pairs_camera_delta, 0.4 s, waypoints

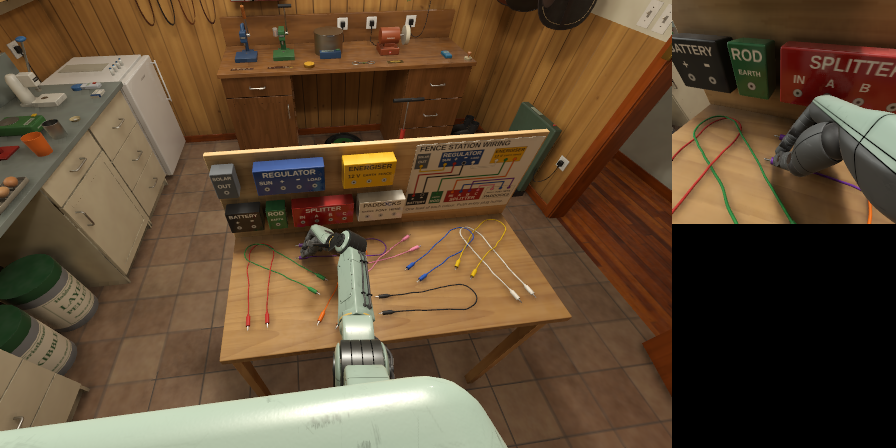R -108 96 1035, -54 59 60, -7 -75 66, 0, tips 20 48 149, 22 62 150, 8 52 89, -13 49 79. Base. Head 83 48. Camera 874, 0 -67 -74

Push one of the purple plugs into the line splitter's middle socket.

position x=+2 y=+4 z=-13 rotation rx=+0.0 ry=-0.2 rz=+0.1 thumb thumb_x=+1 thumb_y=+6 thumb_z=-2 index index_x=+1 index_y=-6 index_z=-2 middle middle_x=+0 middle_y=+0 middle_z=-7 ring ring_x=+0 ring_y=+0 ring_z=-6 | base forward=+0 left=+0 turn_left=+0.0
